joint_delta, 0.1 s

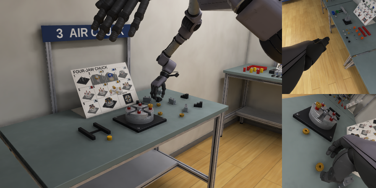R joints -36 49 59 138 -38 -113, 94 -565 916, -1 -1 -100, 91 42 -1, 49, tips 14 14 124, 23 78 125, 5 79 125, -11 40 66, -27 38 59. L joints 21 46 134 57 -113 81, 447 331 1402, -6 -50 -87, -78 -52 35, 29, tips 55 -104 74, 30 -143 97, 5 -154 102, -20 -144 98, -44 -120 89. Torso joints 768. Base. Camera 556 882 1410, -22 -93 -30, -97 23 1

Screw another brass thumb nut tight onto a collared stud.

R523486471483485495495t501504501i500497500m500497501r500500500l500500500 L500501500501500500499t500500500i500500501m500500500r500500500l499498497 B500500500
